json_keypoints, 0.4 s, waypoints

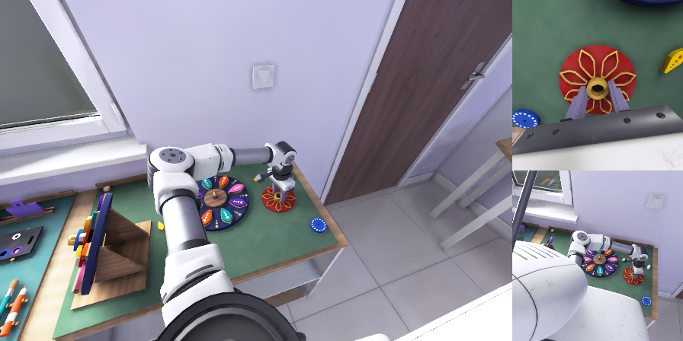R 704 -273 784, 0 -1 -100, 97 25 0, 38. Base. Camera 247 -25 1438, 67 -22 -71, -31 -95 0
{"arm": {"points": [703.1, -272.5, 904.4, 675.6, -280.6, 784.4, 731.6, -266.1, 784.5]}, "base": [0.0, 0.0, 0.000]}

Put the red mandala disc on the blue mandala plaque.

{"arm": {"points": [703.2, -272.0, 924.4, 680.3, -279.0, 804.4, 727.2, -266.7, 804.5]}, "base": [0.0, -0.1, 0.000]}
